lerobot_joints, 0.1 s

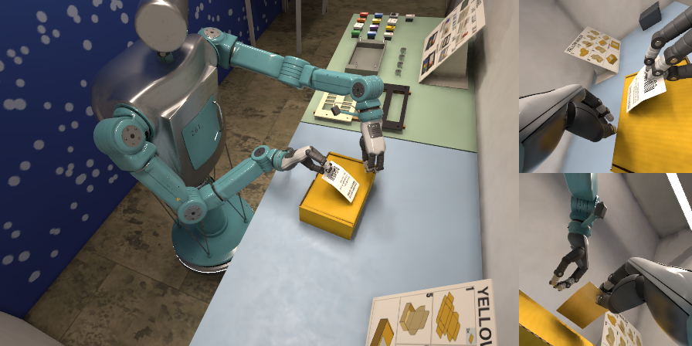R joints 28 1 -50 96 91 59 -98, 584 -29 931, 94 -16 -31, 30 -5 95, 0, tips 15 41 123, 21 51 125, 4 52 125. L joints 83 8 -48 50 68 -68 -28, 684 35 913, 4 -6 -100, -55 83 -7, 6, tips 15 -36 125, 21 -57 125, 4 -57 125. Torso joints 227. Base. Camera 688 -598 1590, -33 57 -75, 91 39 -11
{"right_j1.pos": 27.8, "right_j2.pos": 0.5, "right_j3.pos": -49.7, "right_j4.pos": 96.3, "right_j5.pos": 90.6, "right_j6.pos": 58.7, "right_j7.pos": -98.0, "right_grip.pos": 0, "right_thumb_x.pos": 15.3, "right_thumb_y.pos": 40.6, "right_thumb_z.pos": 123.5, "right_index_x.pos": 21.2, "right_index_y.pos": 50.5, "right_index_z.pos": 125.5, "right_middle_x.pos": 3.8, "right_middle_y.pos": 52.2, "right_middle_z.pos": 124.6, "left_j1.pos": 83.0, "left_j2.pos": 7.6, "left_j3.pos": -48.3, "left_j4.pos": 49.8, "left_j5.pos": 68.2, "left_j6.pos": -68.1, "left_j7.pos": -28.1, "left_grip.pos": 6, "left_thumb_x.pos": 15.1, "left_thumb_y.pos": -36.1, "left_thumb_z.pos": 124.5, "left_index_x.pos": 21.0, "left_index_y.pos": -57.0, "left_index_z.pos": 125.3, "left_middle_x.pos": 3.8, "left_middle_y.pos": -57.1, "left_middle_z.pos": 125.4, "t1.pos": 227.2, "forward.pos": 0.0, "left.pos": 0.0, "turn_left.pos": 0.0}

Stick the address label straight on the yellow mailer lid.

{"right_j1.pos": 27.9, "right_j2.pos": 0.6, "right_j3.pos": -49.6, "right_j4.pos": 96.2, "right_j5.pos": 90.7, "right_j6.pos": 58.6, "right_j7.pos": -97.9, "right_grip.pos": 1, "right_thumb_x.pos": 17.2, "right_thumb_y.pos": 52.4, "right_thumb_z.pos": 118.9, "right_index_x.pos": 20.1, "right_index_y.pos": 41.4, "right_index_z.pos": 121.0, "right_middle_x.pos": 4.1, "right_middle_y.pos": 49.1, "right_middle_z.pos": 123.1, "left_j1.pos": 82.9, "left_j2.pos": 7.6, "left_j3.pos": -48.3, "left_j4.pos": 49.9, "left_j5.pos": 68.2, "left_j6.pos": -68.1, "left_j7.pos": -28.0, "left_grip.pos": 6, "left_thumb_x.pos": 15.2, "left_thumb_y.pos": -36.2, "left_thumb_z.pos": 124.6, "left_index_x.pos": 21.0, "left_index_y.pos": -57.0, "left_index_z.pos": 125.4, "left_middle_x.pos": 3.9, "left_middle_y.pos": -57.1, "left_middle_z.pos": 125.5, "t1.pos": 227.2, "forward.pos": 0.0, "left.pos": 0.0, "turn_left.pos": 0.0}
